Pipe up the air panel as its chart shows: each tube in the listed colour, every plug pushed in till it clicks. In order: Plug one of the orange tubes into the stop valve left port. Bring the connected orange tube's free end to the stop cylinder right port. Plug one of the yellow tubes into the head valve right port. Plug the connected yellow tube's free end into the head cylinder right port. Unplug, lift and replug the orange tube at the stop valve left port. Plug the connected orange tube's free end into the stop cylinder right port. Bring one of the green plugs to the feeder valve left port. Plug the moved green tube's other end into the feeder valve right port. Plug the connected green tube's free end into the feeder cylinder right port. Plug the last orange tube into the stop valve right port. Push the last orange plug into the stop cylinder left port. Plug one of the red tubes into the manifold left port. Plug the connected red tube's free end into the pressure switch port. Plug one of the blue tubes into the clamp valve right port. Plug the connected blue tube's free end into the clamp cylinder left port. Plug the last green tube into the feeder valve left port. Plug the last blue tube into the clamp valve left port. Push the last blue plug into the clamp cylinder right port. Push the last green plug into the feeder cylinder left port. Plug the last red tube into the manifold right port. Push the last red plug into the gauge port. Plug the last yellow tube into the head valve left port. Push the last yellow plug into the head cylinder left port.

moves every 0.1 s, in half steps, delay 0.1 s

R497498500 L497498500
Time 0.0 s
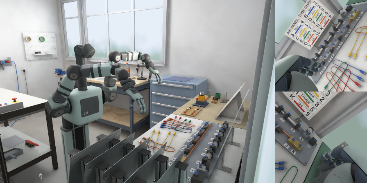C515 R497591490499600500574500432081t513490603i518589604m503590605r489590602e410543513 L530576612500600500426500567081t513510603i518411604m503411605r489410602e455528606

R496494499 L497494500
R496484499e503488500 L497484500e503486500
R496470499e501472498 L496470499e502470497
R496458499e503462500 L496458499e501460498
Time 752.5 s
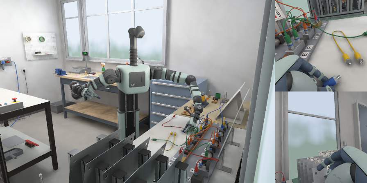C515 R439582525588541476497455411017t512519605i513560605m505537562r492534555e377602618 L584658565439579499500501600003t514473604i513451606m505464562r492467555e611582649

Li503517493r500500497
Lm500500497
L501500506m500500497r500500498
L499488504r500500498
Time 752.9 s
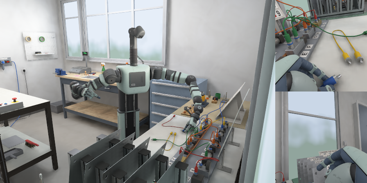C515 R439582525588541476497455411017t512519605i513560605m505537562r492534555e377602618 L584658565439579499500501600002t516472604i516451606m505463559r492467553e611582649

L498470503m500500497r500500498
L496454502t500490497i499512495r500500498
L494446505t502494499i498508497m500500498r500500498
L492446504m500500498r500500498
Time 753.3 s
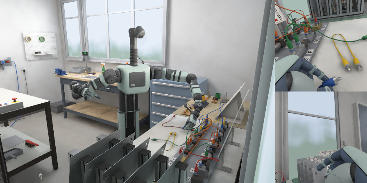C515 R439582525588541476497455411017t512519605i513560605m505537562r492534555e377602618 L583651565439579500499500600002t512472604i514451605m505463555r492467550e612579651

L496466502t503493498i501507498m500499498r500499498
L499488502
hold
hold
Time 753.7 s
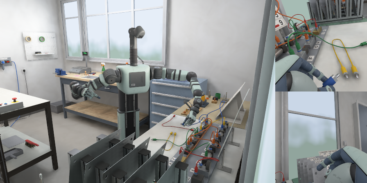C515 R439582525588541476497455411017t512519605i513560605m505537562r492534555e377602618 L583646565439579500499500600003t515473604i513451606m505462553r492466548e613575653

Lt499493498r500499499
hold
hold
hold
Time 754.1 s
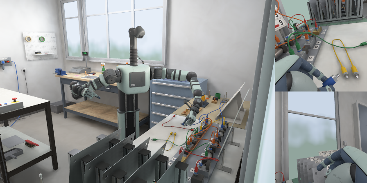C515 R439582525588541476497455411017t512519605i513560605m505537562r492534555e377602618 L583646566439579500500500600003t515473604i513451606m505462553r492465547e613575653

hold
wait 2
L499482502t500491498i501510497
L499462502500500497500t500489497i502512496r500499500
L500444503497502490500i502512495
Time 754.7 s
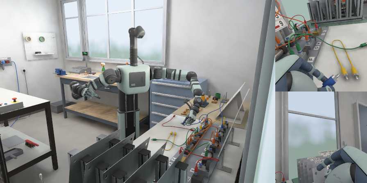C515 R439582525588541476497455411017t512519605i513560605m505537562r492534555e377602618 L583643565439579500499500600003t515473604i513451606m505462553r492465547e613575653

L500432503493504482500t500487496i502513495e507472518
L496426502492508474500t500486496i502514495
L496424502493508467500
L498424499491510463500t501483494i503517493
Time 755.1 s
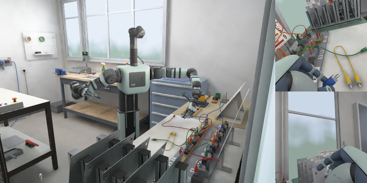C515 R439582525588541476497455411017t512519605i513560605m505537562r492534555e377602618 L582627565455589497505505600003t514472605i513451606m505462553r492464547e614566658

L504428495490510464500t501481493i504519492
L515436484491510466500t501479491i504522490
L528446473492508464500t501486495i503515494m500500499r500500499
L537458465490508464500t500488496i502513495
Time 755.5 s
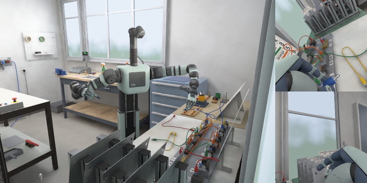C515 R439582525588541476497455411017t512519605i513560605m505537562r492534555e377602618 L587613562480598493513510599002t515472604i514451606m505462553r492464547e613557656

L543470460490510464500
L547482458492510464500
L548488456490508464500t500486495i502514494e490492464
L548492456490508464500t501484494i503517493e490498467
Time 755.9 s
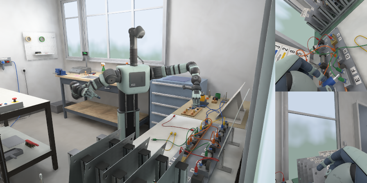C515 R439582525588541476497455411017t512519605i513560605m505537562r492534555e377602618 L596609553503599487522511597003t514472605i513451606m505462552r492464546e611553651

L548496456490508464500t501481493i504519492
L547498455490508464500t501479491i504521490
L548500456490508464500t502476490i505524488
L548502456490510464500t502474488i505526486
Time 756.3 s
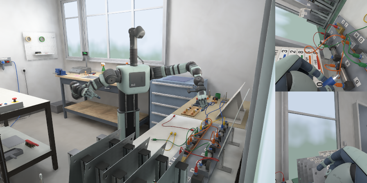C515 R439582525588541476497455411017t512519605i513560605m505537562r492534555e377602618 L608608543528594479532511594002t515472604i513451605m505462552r492464546e609552644

L550506458490510464500
L549512459490508464500
L546520460490508464500t502475489
L540534465490508464500
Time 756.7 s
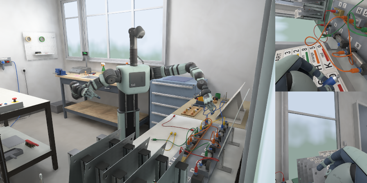C515 R439582525588541476497455411017t512519605i513560605m505537562r492534555e377602618 L619610532550581470541508591002t515471604i514452605m505462552r492464546e606553637

L529550475490508464500
L516564489490508464500e499548484
L503572500490508467500e502554491
L499572504491508476500
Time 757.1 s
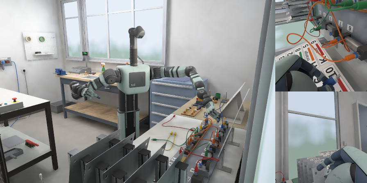C515 R439582525588541476497455411017t512519605i513560605m505537562r492534555e377602619 L625623527569560460549502587002t515472604i514452605m505462552r492464546e605563632

L496566505493506482500t501481493i503520492
L498550503t499488496i501513495
L500532503i502514495
L500516503t500487496
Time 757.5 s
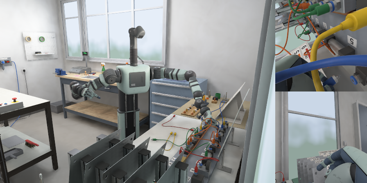C515 R439582525588541476497455411017t512519605i513560605m505537562r492534555e377602619 L625633527573553457551500586003t514472604i513451606m505463552r492464546e604569630

hold
hold
hold
hold
L509500504501500498500
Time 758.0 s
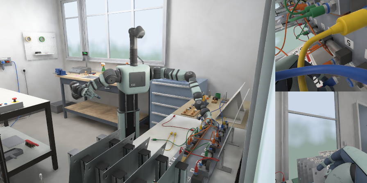C515 R439582525588541476497455411017t512519605i513560605m505537562r492534555e377602619 L625635527573553457551500586003t514473605i514451606m505463552r492464546e604571629

L517500508502500497500
L520500507504500498500
L518498506
L509498504
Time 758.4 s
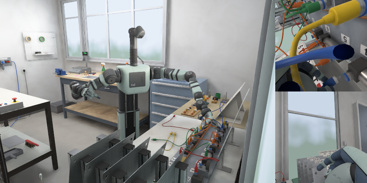C515 R439582525588541476497455411017t512519605i513560605m505537562r492534555e377602619 L628635528574553458551498586003t514473605i514451606m505463552r492464546e604570629

hold
hold
L496502505492500494500
L494506508488500489500t500485495i502515494
